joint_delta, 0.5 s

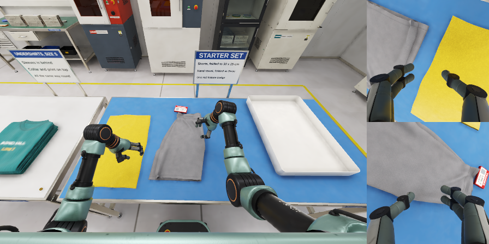R joints 28 -7 77 14 -93 -13, 600 -99 115, 17 36 -92, 93 25 27, 52, tips 0 -35 145, 12 34 147, -12 34 147. L joints 4 18 110 35 -103 -60, 449 251 115, 11 -27 -96, -30 91 -29, 54, tips 0 36 145, 12 -35 147, -12 -35 146. Torso joints 799. Base. Head 0 50. Camera 131 1 756, 64 0 -77, 0 -100 0

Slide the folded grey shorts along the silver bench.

R511489454456515545502t500500500i500501500m500501500 L590358416345453632503t500501500i500499500m500499500 B500500500
